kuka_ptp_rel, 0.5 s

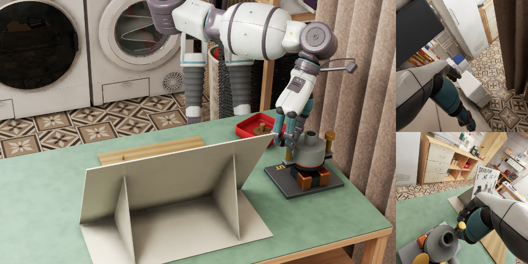R joints 91 6 -75 64 33 -100 97, 880 47 142, 0 0 -100, 69 -73 0, 19, tips 20 38 153, 34 77 155, 9 77 154. L joints 34 46 37 87 49 -95 -27, 572 776 198, 0 0 -100, -100 0 0, 119, tips 21 13 152, 30 -130 154, 6 -130 154. Torso joints 515. Camera 2231 -367 1035, -84 11 -53, 11 99 2

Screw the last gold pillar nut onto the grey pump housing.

R: PTP_REL {A1 -0.11, A2 11.69, A3 -1.31, A4 10.80, A5 11.46, A6 29.06, A7 -42.50}
R: GRIP(25.9)
R: SET_thumb({thumb_x -0.7, thumb_y -4.6, thumb_z 0.2})
R: SET_index({index_x 0.6, index_y 4.4, index_z 0.1})
R: SET_middle({middle_x -0.1, middle_y 4.0, middle_z 0.2})
L: PTP_REL {A1 0.02, A2 0.01, A3 -0.04, A4 -0.29, A5 0.00, A6 0.12, A7 -0.15}
